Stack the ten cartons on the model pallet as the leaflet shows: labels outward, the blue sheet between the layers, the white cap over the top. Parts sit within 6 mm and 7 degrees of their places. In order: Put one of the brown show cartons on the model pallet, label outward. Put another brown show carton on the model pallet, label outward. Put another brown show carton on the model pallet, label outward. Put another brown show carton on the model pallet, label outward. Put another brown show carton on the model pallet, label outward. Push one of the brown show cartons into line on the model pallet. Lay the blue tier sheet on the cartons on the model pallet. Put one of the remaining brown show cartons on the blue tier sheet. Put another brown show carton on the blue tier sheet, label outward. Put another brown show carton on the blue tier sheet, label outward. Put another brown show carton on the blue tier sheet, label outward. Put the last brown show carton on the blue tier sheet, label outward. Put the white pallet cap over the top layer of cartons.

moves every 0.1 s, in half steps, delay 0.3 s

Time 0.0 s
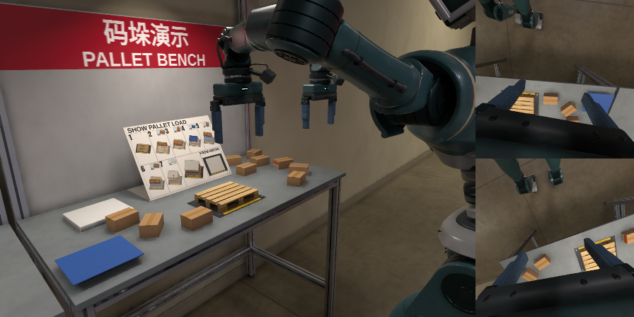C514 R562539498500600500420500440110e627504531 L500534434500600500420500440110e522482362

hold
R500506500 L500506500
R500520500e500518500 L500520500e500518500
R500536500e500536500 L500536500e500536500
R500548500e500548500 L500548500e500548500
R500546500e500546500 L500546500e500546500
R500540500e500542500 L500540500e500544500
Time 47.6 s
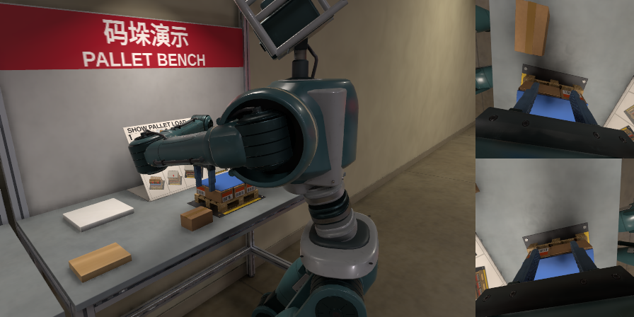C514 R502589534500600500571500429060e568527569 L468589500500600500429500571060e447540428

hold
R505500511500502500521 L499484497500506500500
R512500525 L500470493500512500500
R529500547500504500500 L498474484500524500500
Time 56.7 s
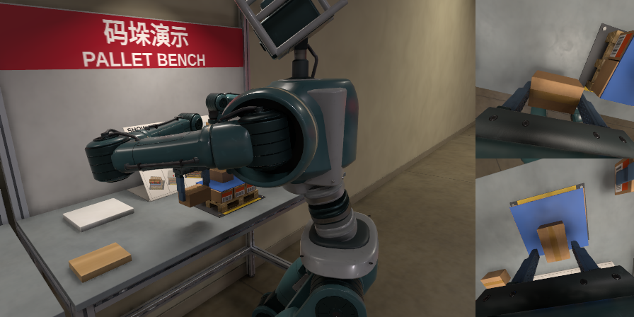C514 R480574522500600500429500429063e538527569 L463581471500600500568500573082e435535402

L500484500
hold
L500500500
hold
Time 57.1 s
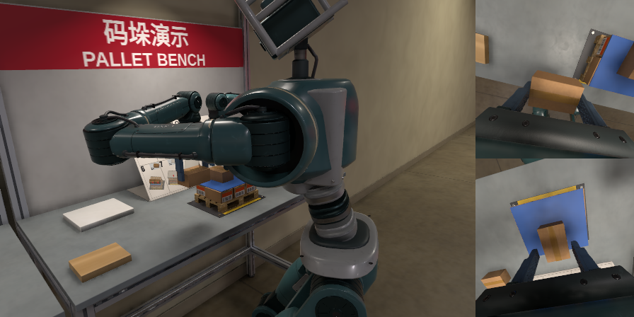C514 R480574522500600500429500429063e537527569 L464569471500600500568500573082e435526403

hold
B500499499
B500496498
B500492496
B499487493
B499483491
B499479489
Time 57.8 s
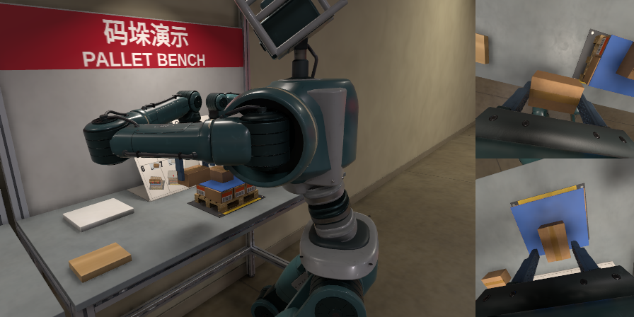C514 R480574523500600500429500430063e539527571 L464569472500600500568500573082e435526405

B499475487
B499471484
B499469483
B499467482
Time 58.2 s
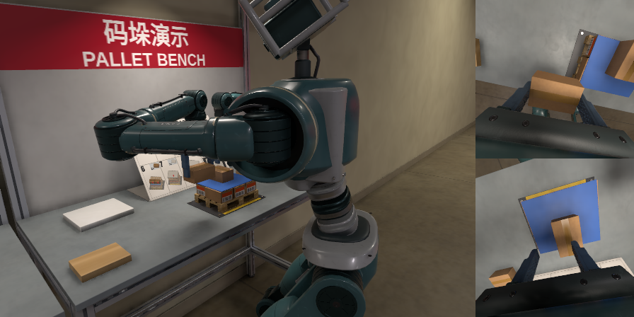C514 R486574531500600500427500431063e546527579 L468569481500600500570500571082e437526416

B499464481
B498462479
B498461479
B498460478
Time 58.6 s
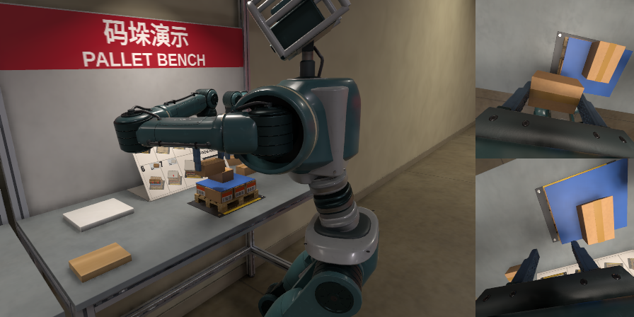C514 R495574544500600500424500435063e556527587 L475569495500600500573500568082e441526430

B499460479
B498460478
B498462479
B498463480
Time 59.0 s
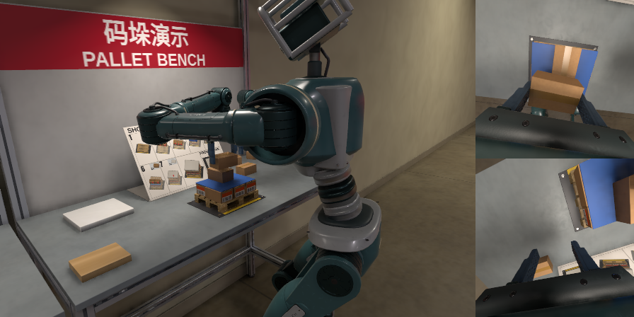C514 R510574564500600500420500440063e576527605 L487569516500600500578500563082e449526456

B499464481
B499466482
B499469483
B499473485
